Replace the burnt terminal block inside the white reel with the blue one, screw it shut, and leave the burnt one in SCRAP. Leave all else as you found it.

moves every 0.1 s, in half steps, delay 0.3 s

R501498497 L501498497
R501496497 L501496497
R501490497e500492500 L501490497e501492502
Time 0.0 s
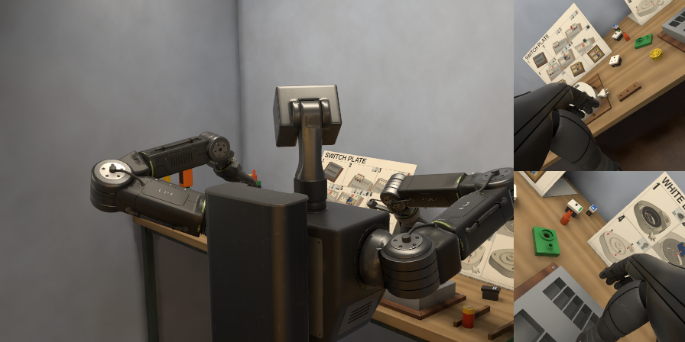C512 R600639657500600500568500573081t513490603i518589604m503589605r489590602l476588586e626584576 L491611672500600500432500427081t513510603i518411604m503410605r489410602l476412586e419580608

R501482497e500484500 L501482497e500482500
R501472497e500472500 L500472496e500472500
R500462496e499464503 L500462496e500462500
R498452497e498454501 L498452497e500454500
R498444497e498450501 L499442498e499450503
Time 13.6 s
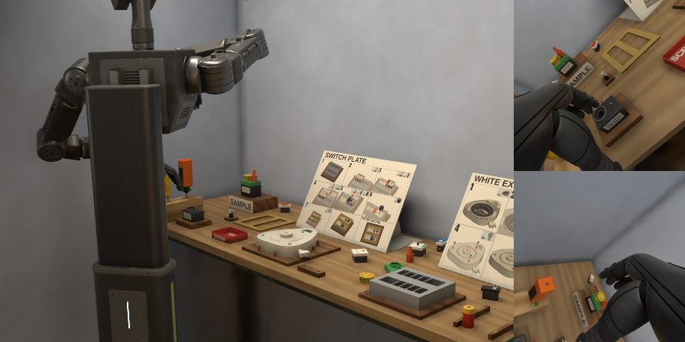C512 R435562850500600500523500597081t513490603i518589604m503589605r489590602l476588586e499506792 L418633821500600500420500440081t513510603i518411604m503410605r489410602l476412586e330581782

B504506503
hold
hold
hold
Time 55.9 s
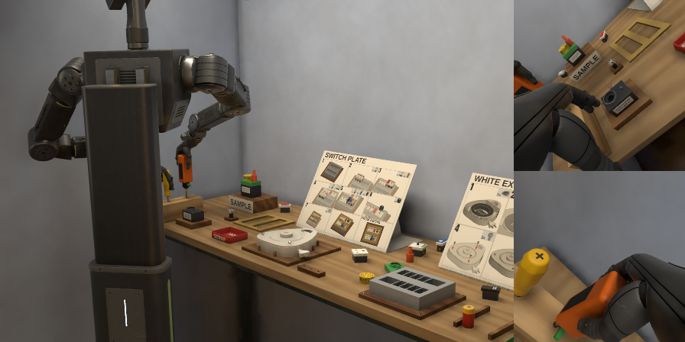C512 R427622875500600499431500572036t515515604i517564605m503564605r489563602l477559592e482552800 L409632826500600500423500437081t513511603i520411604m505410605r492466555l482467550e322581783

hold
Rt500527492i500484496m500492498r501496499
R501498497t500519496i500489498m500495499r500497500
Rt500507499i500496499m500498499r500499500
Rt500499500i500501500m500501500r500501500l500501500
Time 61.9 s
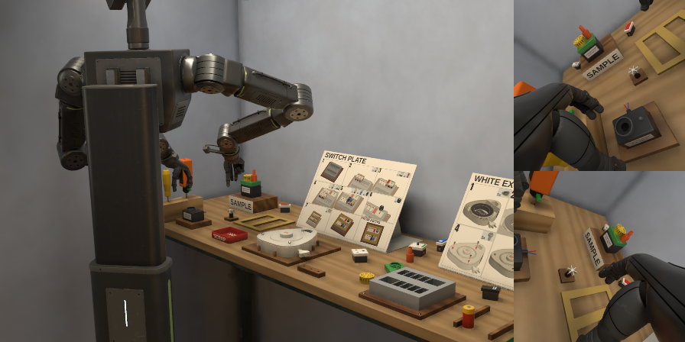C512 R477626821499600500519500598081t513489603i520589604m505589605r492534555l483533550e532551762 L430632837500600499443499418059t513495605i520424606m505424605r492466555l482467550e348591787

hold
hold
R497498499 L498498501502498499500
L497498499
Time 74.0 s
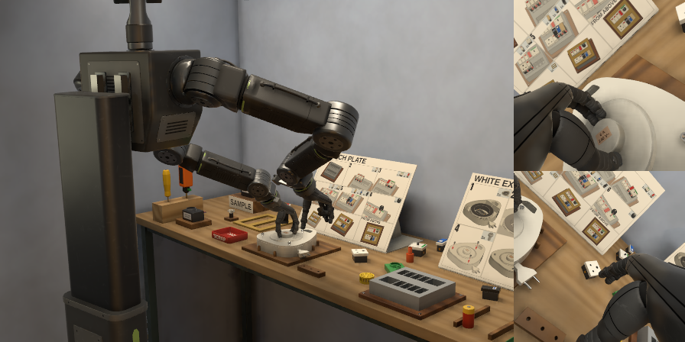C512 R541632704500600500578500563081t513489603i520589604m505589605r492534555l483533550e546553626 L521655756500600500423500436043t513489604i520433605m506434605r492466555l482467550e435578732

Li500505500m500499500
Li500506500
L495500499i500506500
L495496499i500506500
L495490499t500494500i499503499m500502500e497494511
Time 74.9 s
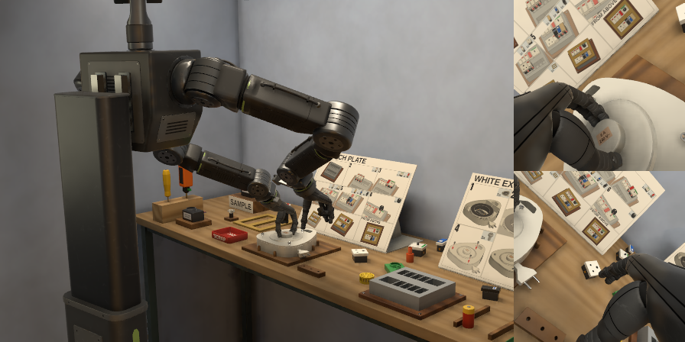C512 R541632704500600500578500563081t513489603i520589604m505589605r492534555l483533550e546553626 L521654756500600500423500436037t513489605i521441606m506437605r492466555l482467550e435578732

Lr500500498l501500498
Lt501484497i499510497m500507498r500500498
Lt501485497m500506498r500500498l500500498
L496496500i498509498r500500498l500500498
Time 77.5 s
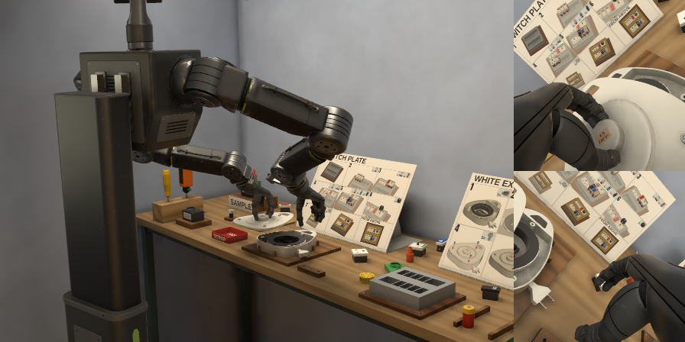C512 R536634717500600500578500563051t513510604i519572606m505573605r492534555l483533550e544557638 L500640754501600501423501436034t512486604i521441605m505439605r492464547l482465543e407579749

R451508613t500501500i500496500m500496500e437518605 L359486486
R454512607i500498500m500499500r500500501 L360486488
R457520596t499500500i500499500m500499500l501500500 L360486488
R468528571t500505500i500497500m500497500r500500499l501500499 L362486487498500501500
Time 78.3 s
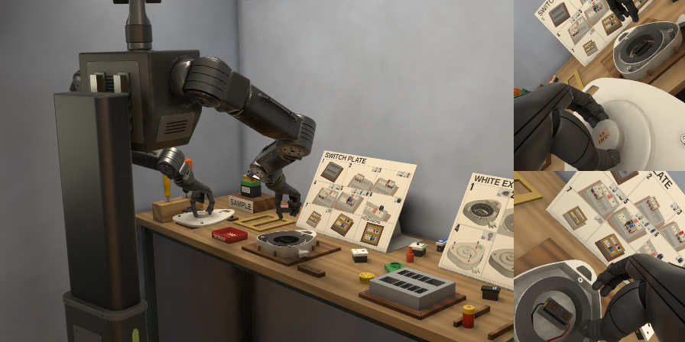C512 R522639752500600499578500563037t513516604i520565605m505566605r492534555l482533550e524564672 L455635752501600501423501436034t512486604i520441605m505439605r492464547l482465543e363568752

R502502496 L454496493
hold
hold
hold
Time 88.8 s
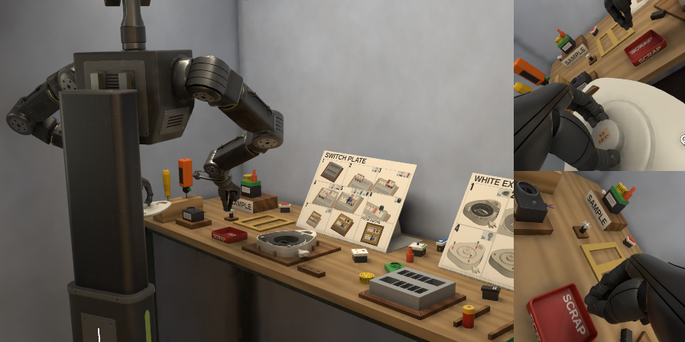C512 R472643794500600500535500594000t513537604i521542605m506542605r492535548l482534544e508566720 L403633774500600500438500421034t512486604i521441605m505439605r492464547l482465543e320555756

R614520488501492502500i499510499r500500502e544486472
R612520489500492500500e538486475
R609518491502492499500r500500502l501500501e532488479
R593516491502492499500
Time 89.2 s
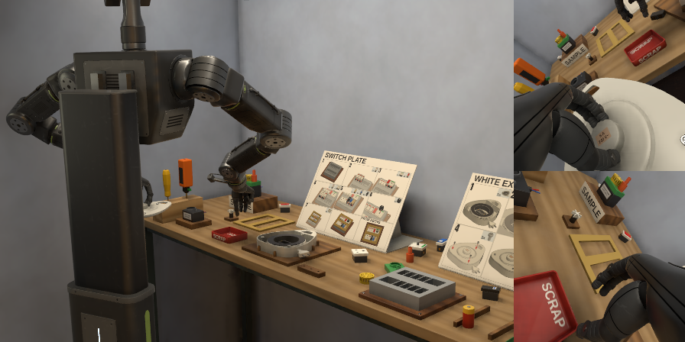C512 R486646793500600500532500595048t513509605i520570606m506569606r492534553l482533548e515565715 L403633774500600500438500421034t512486604i521441605m505439605r492464547l482465543e320555756

R575512493
R547508493500496500500
hold
hold
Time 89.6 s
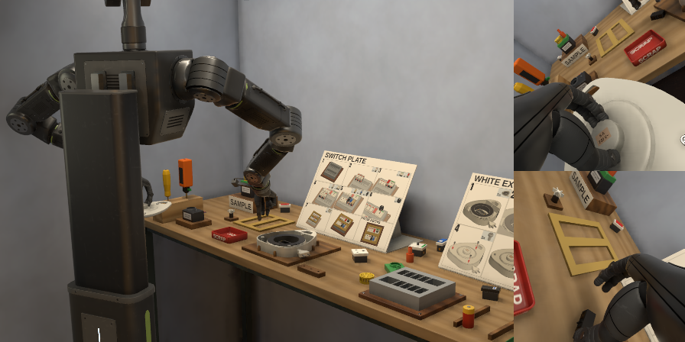C512 R502649792500600500527500596056t513505604i520573606m505574605r492534555l482533550e521563711 L403633774500600500438500421034t512486604i521441605m505439605r492464547l482465543e320555756

R501498497
hold
hold
R499516498500498500500
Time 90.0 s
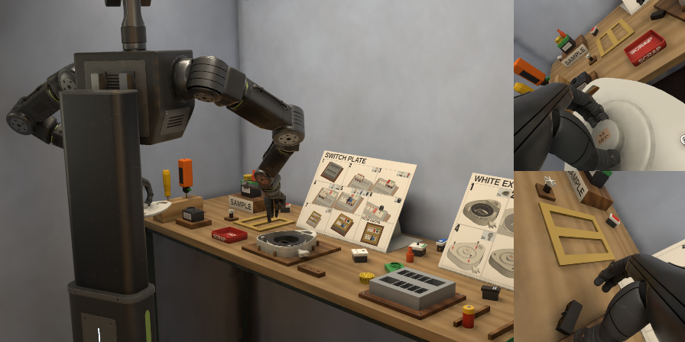C512 R510651791500600500525500597056t513505604i520573606m505574605r492534555l482533550e522562710 L403633774500600500438500421034t512486604i521441605m505439605r492464547l482465543e320555756

R499536498500496500500
R499550498500496500500
R499552498500496500500
R499548498
R499540498502498499500
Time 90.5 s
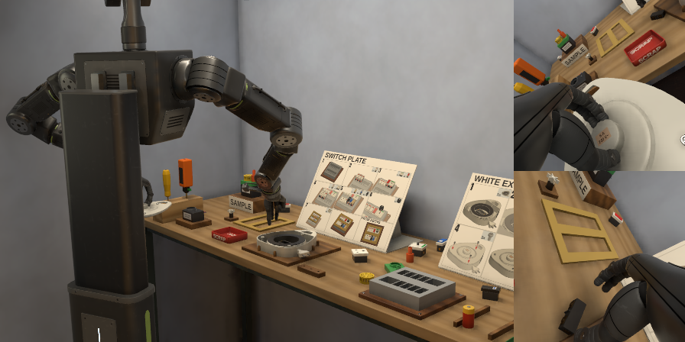C512 R510655791500600499524500597056t513505604i520573606m505574605r492534555l482533550e521564711 L403633774500600500438500421034t512486604i521441605m505439605r492464547l482465543e320555756

R501536497
R501530497
R501520497
hold
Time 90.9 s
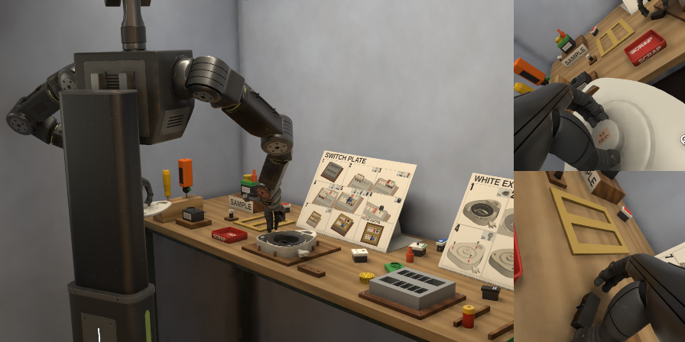C512 R510663791500600499522501597056t513505604i520573606m505574605r492534555l482533550e514569712 L403633774500600500438500421034t512486604i521441605m505439605r492464547l482465543e320555756

Rt500507501i500497500m500495500
R502510496
Ri500497500m500495500
Ri500496500m500495500
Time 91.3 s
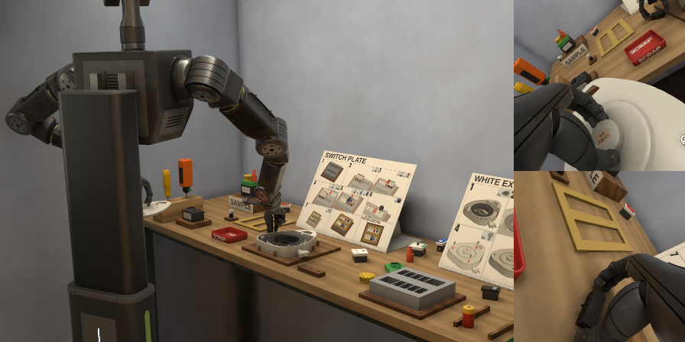C512 R510665791500600499522501597056t512505604i520573606m505574605r492534555l482533550e511571714 L402633774500600500438500421034t512486604i521441605m505439605r492464547l482465543e320555756

Rt501505500m500495500
Rt501501500i500496500m500495500
Rt501500500i500495500m500495500
Ri500495500m500495500
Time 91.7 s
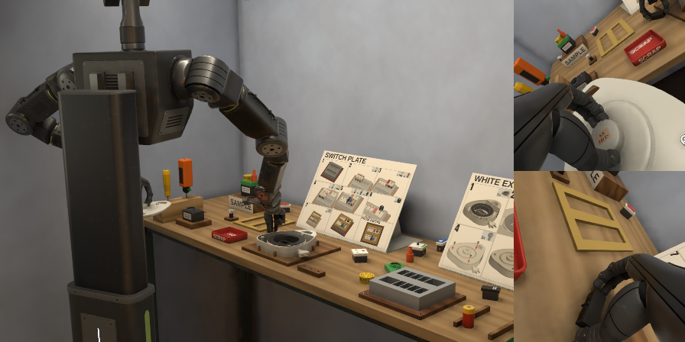C512 R510665791500600499522501597049t512506605i520569606m505567605r492534555l482533550e511571714 L403633774500600500438500421034t512486604i521441605m505439605r492464547l482465543e320555756

Ri500494500m500495500
Ri500494500m500495500
Ri500493500m500497500
Ri500493500m500500499
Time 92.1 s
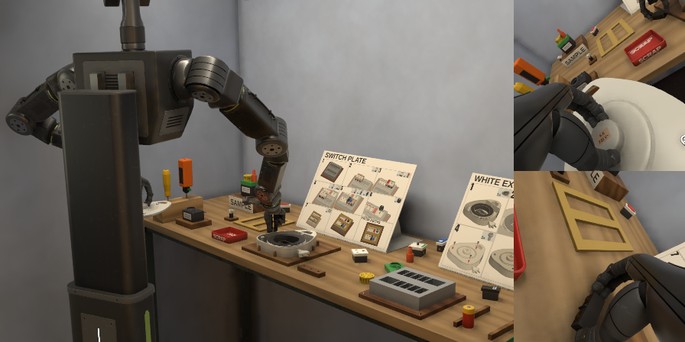C512 R510665791500600499522501597045t512505604i520564606m505561605r492534555l482533550e511571714 L403633774500600500438500421034t512486604i521441605m505439605r492464547l482465543e320555756

Rt501506500i500497499m500498499
Rt501511500i499496498m500496498r500500499l500500499
Rt502516499i499495498m500494498r500500497l500500498
hold
Ri499494499m500494499l501500498 Lt504478494i497512497
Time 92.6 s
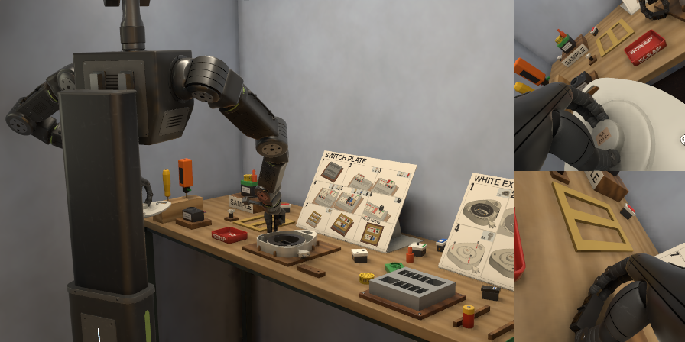C512 R510665791500600499522501597042t511505604i521559606m505559605r492534555l482533550e511571714 L403633774500600500438500421034t512486604i521441605m505439605r492464547l482465543e320555756

Rr500500498l501500498
Ri499493499r500500498
hold
R503506498r500500498l500500498 Lt501479495
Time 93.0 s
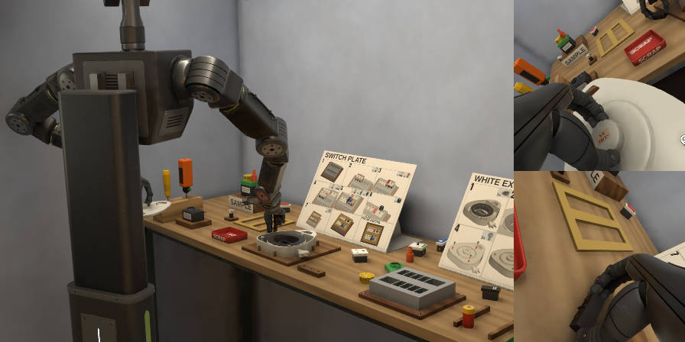C512 R510665791500600499522501597040t512506604i520559605m505558605r492534553l482533548e511571714 L403633774500600500438500421034t512486604i521441605m505439605r492464547l482465543e320555756

R503494498
R503478498
R503452498503500501500m500494498r500501498l500501498e542468489 Lt500479495m501509498
R501432497e552454490
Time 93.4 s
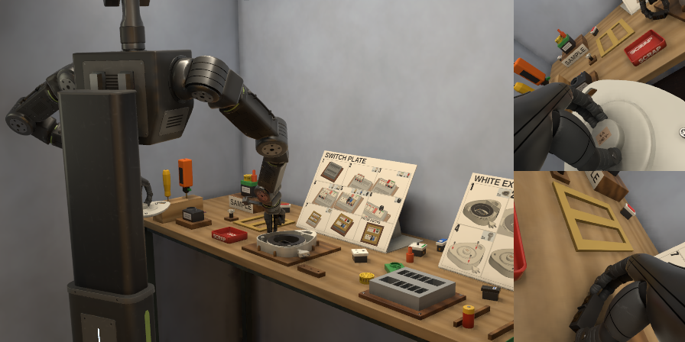C512 R510665791500600499522501597040t512506604i520559606m505558605r492534551l483533546e511571714 L403633774500600500438500421034t514486604i519440605m505439605r492464547l482465543e320555756

R499430494
R499442494
R500462496r499501499l500501499
hold
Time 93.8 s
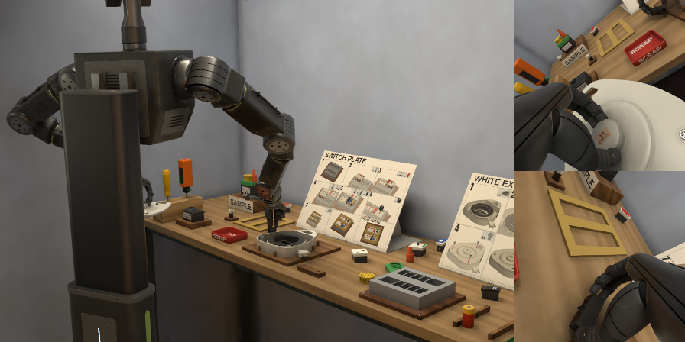C512 R510661792500600500522500597039t513507604i520559606m505558605r492534549l482533544e517567712 L403633774500600500438500421034t514486604i519440605m505439605r492464547l482465543e320555756

Lt500479495i499512497m500509497
hold
hold
R487498498500498500500
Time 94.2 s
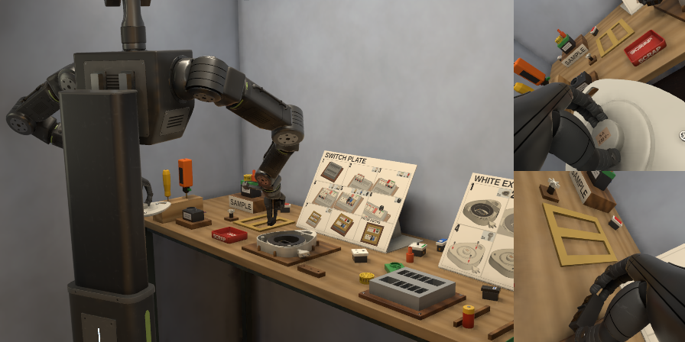C512 R510651791500600500522500597039t513507604i520559606m505558605r492535547l482535543e522562710 L403633774500600500438500421034t513486604i519440605m506439605r492464547l482465543e320555756

R471500501500496500500
R454500504500494500500t500515499r500501500
R441500507500494500500
R431500509500494500500
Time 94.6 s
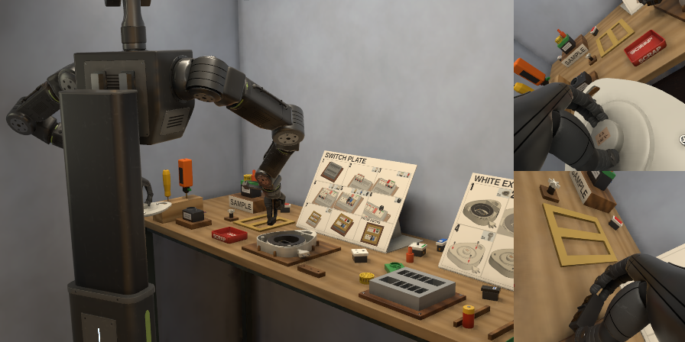C512 R510651791500600500522500598039t513507604i520559606m505558605r491535547l482535543e522562710 L403633774500600500438500421034t512485604i520440605m506438605r492464547l482465543e320555756

R424500508500492500500
R419500509500492500500e466508525
R419500509501492502500e464508526
R420500511501492502500e462508525
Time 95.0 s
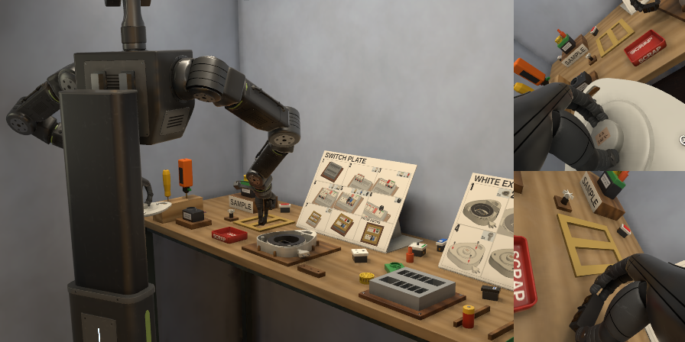C512 R501651793500600500519500598039t512507604i520559606m505558605r491536547l482535543e519564713 L403633774500600500438500421034t512485604i520440605m506438605r492464547l482465543e320555756

R422502510500492500500e458510523
R428506508500492500500e455514522
R436514506500492500500e454516521
R454528504
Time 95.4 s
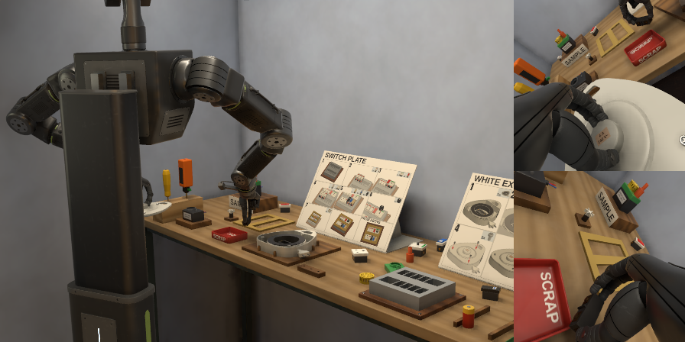C512 R487652795500600500514500599039t512507604i520559606m505558605r491536547l482535543e513565716 L403633774500600500438500421034t512485604i520440605m506438605r492464547l482465543e320555756

R472540500
R489544497
R496540498
R501532497
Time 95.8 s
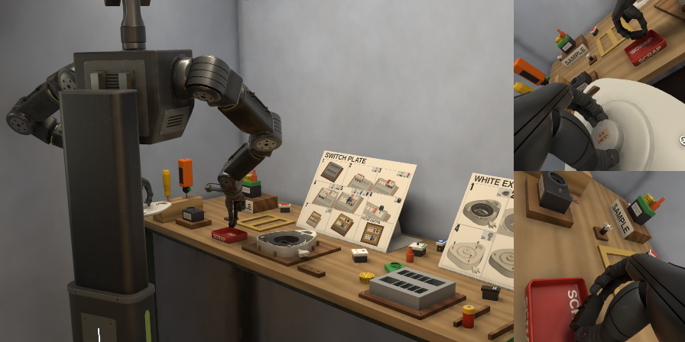C512 R475654797500600499509501600039t512507604i520559606m505558605r491536547l482535543e506568720 L403633774500600500438500421034t512485604i520440605m506438605r492464547l482465543e320555756

R501526497
hold
Lt503479495m500510496
R501500497502500499500
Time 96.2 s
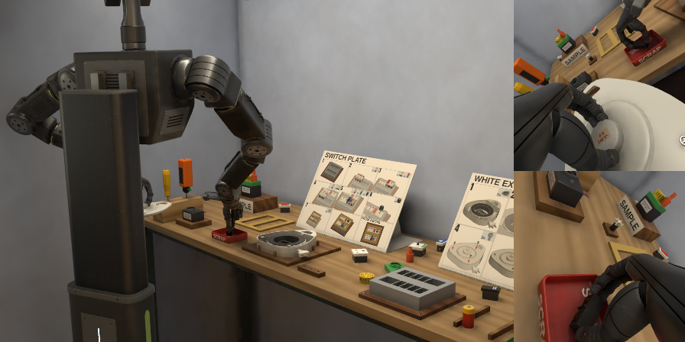C512 R474661797500600499509501600039t512507604i520559606m505558605r491536547l482535543e499572720 L403633774500600500438500421034t512485604i520440605m506438605r492464547l482465543e320555756

hold
hold
hold
Rt500507500i499497499m500497499
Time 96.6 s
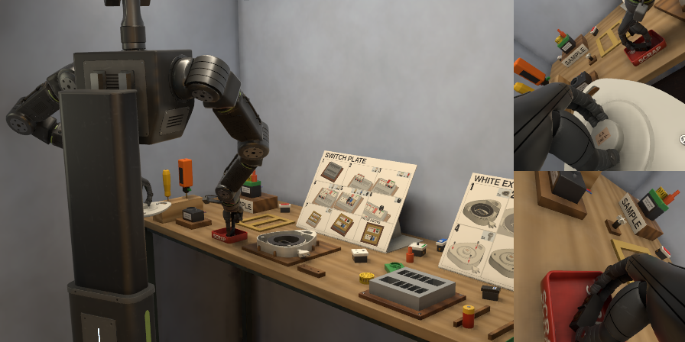C512 R474664797500600500509500600039t512507604i520559606m505558605r491536547l482535543e497573720 L403633774500600500438500421034t512486604i520440605m506439605r492464547l482465543e320555756

Rt500501500i500499500m500499500
Rt500499500i500501500m500501500
Rt500499500i500502500m500502500
Rt500498500i500503500m500503500
Rt500498500i500503500m500503500
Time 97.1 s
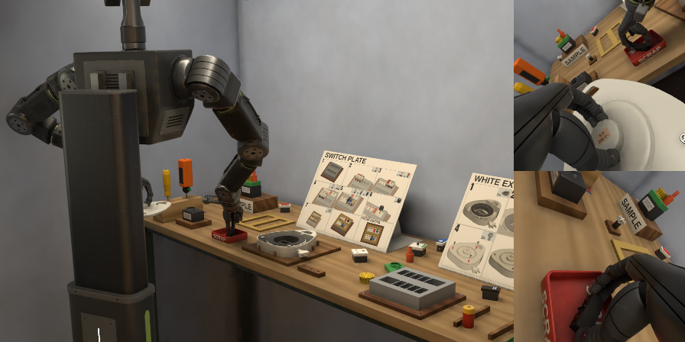C512 R474664797500600500509500600040t512506604i520559606m505558605r491536547l482535543e497574720 L403633774500600500438500421034t513486604i520440605m506439605r492464547l482465543e320555756

Rt500494500i500511500m500514500r500498502l500500502
Rt501497500i500511499m500516499r500498503l500499503
Rt501500500m500515498r500499506l500498505
Rt501504500m500508499r500499505l500499503
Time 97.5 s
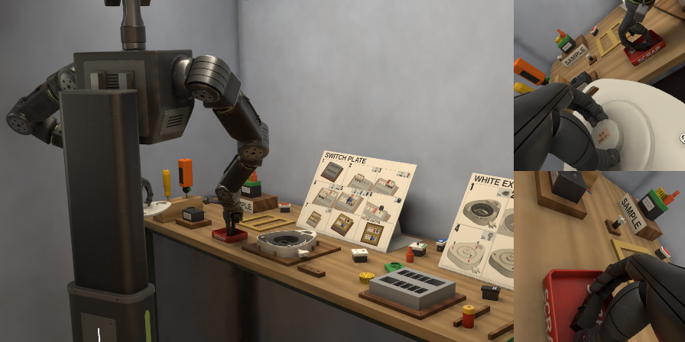C512 R474664797500600500509500600045t512504604i520562606m505561605r491536547l482535543e497574720 L403633774500600500438500421034t513486604i520440605m506439605r492464547l482465543e320555756

R501486497t500505500m500499500l500500503
R501466497m500496501r500499502l500500502
R511442491t500507501i500494501m500494501r500500502l501500503
R524422478t500506500m500490500e578454490
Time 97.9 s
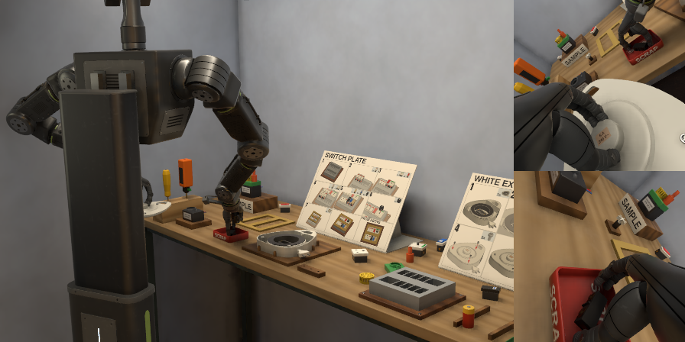C512 R474664797500600500509500600060t513503604i520573605m505578604r492534553l482533547e497574720 L403633774500600500438500421034t513486604i520440605m506439605r492464547l482465543e320555756

R550426459500502500500t500505500m500490500e595450476
R575446439498504501500t500504500i500495500m500495500
R595470425498506501500t500504500m500497500
R602482418t500504500
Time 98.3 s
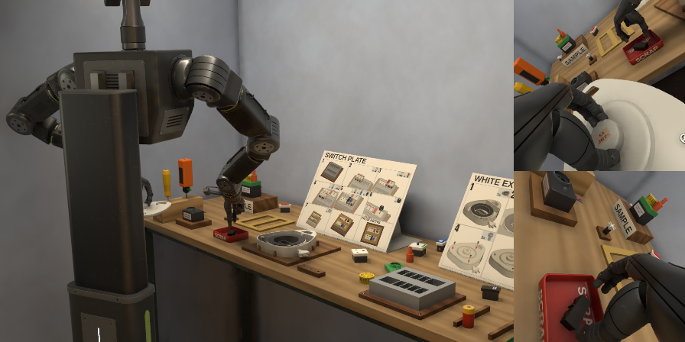C512 R475656796501600500509500600049t513509605i520569606m505571605r492534555l482533550e505569719 L403633774500600500438500421034t513486604i520440605m506439605r492464547l482465543e320555756

R606488416498504501500i499497500m500497500l500500499e581474421
R606490413498504501500t500501500i500499500m500499500l500499500e576470420
R607492415498506501500t500503500i500498500m500499500e567468420
R606492416500506500500t500501500i500501500e560468417
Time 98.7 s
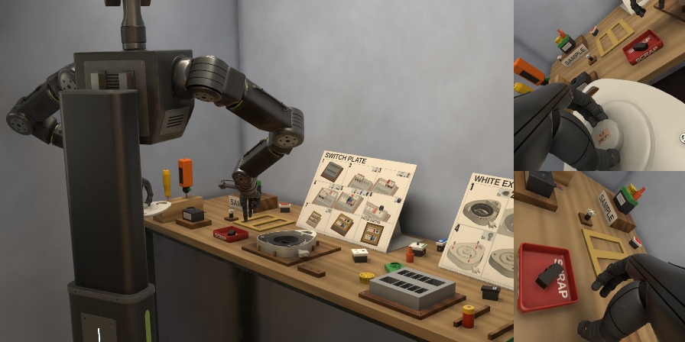C512 R491648783500600500512500599038t513514604i520564606m505564605r492534555l482533550e522564709 L403633774500600500438500421034t513486604i520440605m506439605r492464547l482465543e320555756

R606490416500506500500
R606490416500506500500t500499500 Lt501479495
R606490416
R604490417498506501500
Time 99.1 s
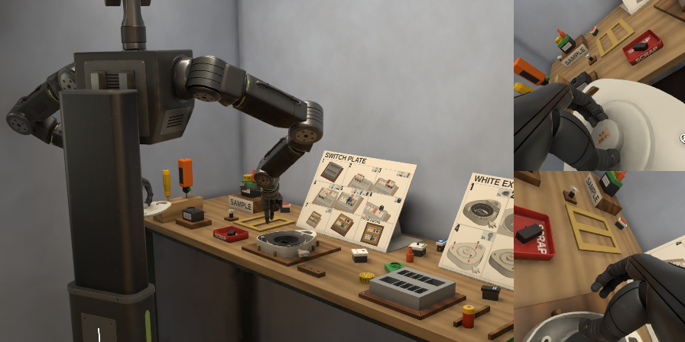C512 R509647769500600500515500599035t513516604i520563606m505563605r492534555l482532550e534559695 L403633774500600500438500421034t513486604i520440605m506439605r492464547l482465543e320555756

R604490417
R604490417500506500500e523462433
R604490417500506500500
R604490417500506500500
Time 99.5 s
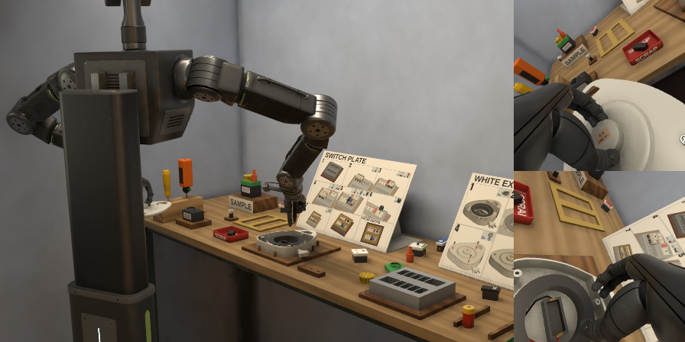C512 R528645755500600500518500598036t513515604i520564606m505563605r492534555l482532550e541553679 L403633774500600500438500421034t512486604i520440605m506439605r492464547l482465543e320555756

R604490417500506500500
R602490418
R595490425500504500500
R584490434500504500500
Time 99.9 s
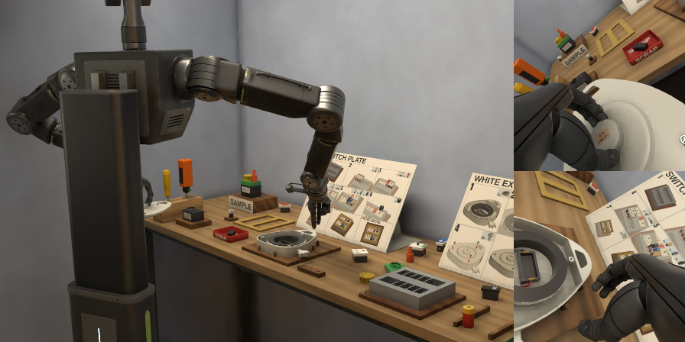C512 R543644743500600500521500598036t513515604i520564606m505563605r492534555l482532550e545547667 L403633774500600500438500421034t512486604i520440605m506439605r492464547l482465543e320555756

R559494451500504500500
R534496471
hold
hold
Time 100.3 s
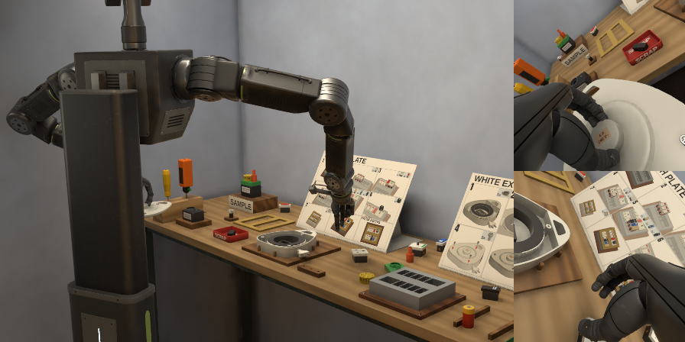C512 R562642728500600500524500597036t513515604i520564606m505563605r492534555l482532550e546541660 L403632774500600500438500421034t512486604i520440605m506439605r492464547l482465543e320555756

hold
hold
hold
R497498499
R497500502
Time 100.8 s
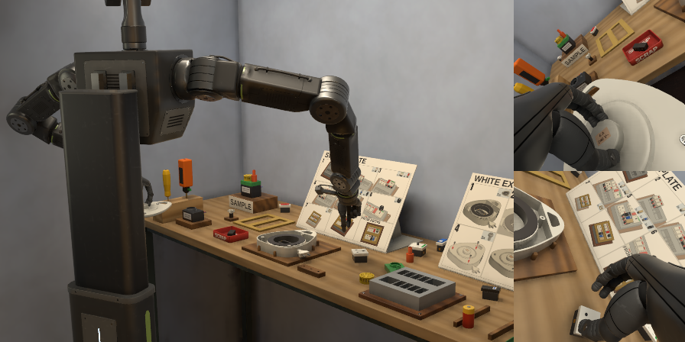C512 R565642726500600500524500597036t513515604i520564606m505563605r492534555l482532550e546540659 L403633774500600500438500421034t512486604i520440605m506439605r492464547l482465543e320555756

hold
hold
R497498499
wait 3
B501495495
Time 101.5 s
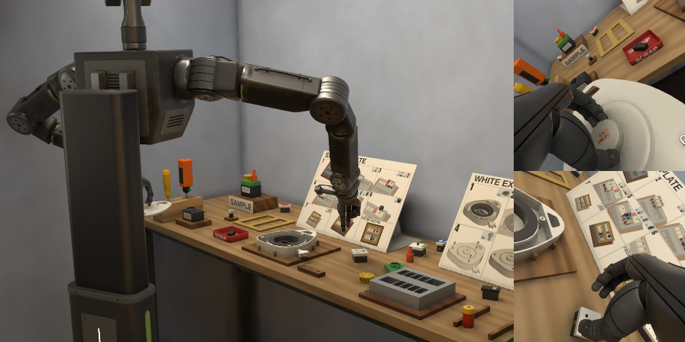C512 R564642727500600500524500597036t513515604i520564606m505563605r492534555l482532550e546540659 L403633774500600500438500421034t512486604i520440605m506439605r492464547l482465543e320555756

B503487487
Li499511498m499510497 B504478477
B505469468
B507460460
B508452453
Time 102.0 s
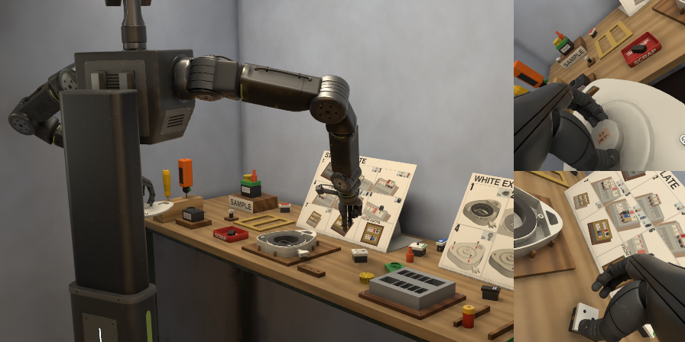C512 R565641725500600500525500597036t513515604i520564606m505563605r492534555l482532550e548540656 L405633774500600500437500422034t512486604i520440605m506439605r492464547l482465543e324555757

R501500495500500500500 B509446446
R500500496 B509442441
B509439437
B509436435
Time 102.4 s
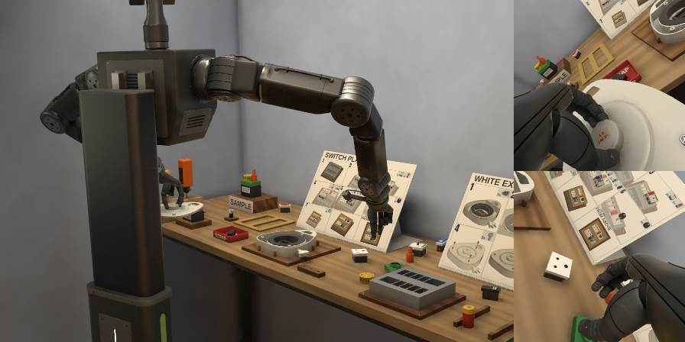C512 R587642701500600500537500593036t513515604i520564606m505563605r492534555l482532550e561540636 L434633769500600500429500430034t512485604i520440606m505439605r492464547l482465543e350555762

B510435435
B510436436
B509439438
B508443442
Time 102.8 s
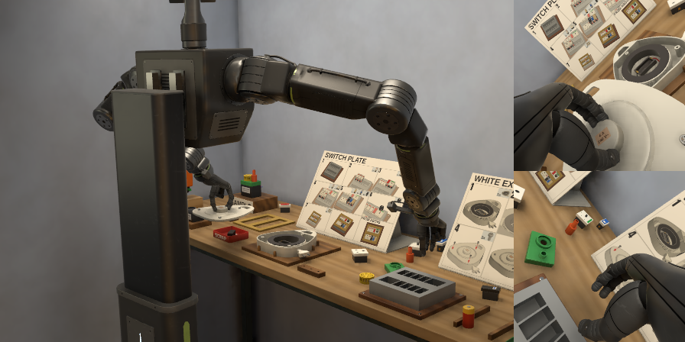C512 R611642666500600500551500586036t513515604i520564606m505563605r492534555l482532550e576540601 L470633758500600500418500442034t512485604i520440606m505439605r492464547l482465543e391555763

B508448447
B508454453
B507461460
B505469469
